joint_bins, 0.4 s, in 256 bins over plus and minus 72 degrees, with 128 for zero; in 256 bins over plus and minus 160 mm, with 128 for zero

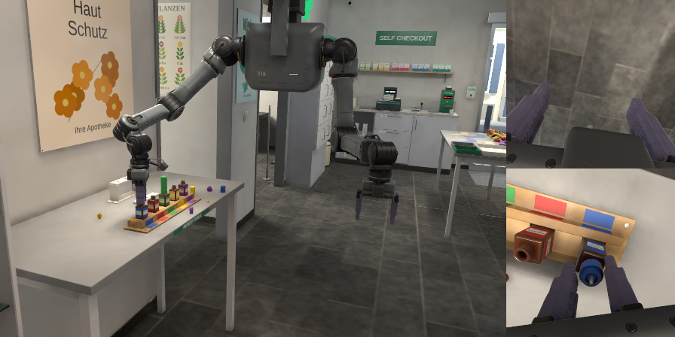R joints 26 36 -19 63 -80 -49 148, 476 -410 984, 0 0 -100, 92 38 0, 33. L joints 11 4 22 87 -1 -98 -22, 465 420 1026, 0 0 -100, 0 -100 0, 94. Torso joints 696. Base. Camera 1745 387 1473, -93 -27 -24, -29 96 3

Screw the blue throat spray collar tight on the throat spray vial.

128 131 123 130 130 133 107 91 128 128 128 128 128 128 128 255 128 128 128 128
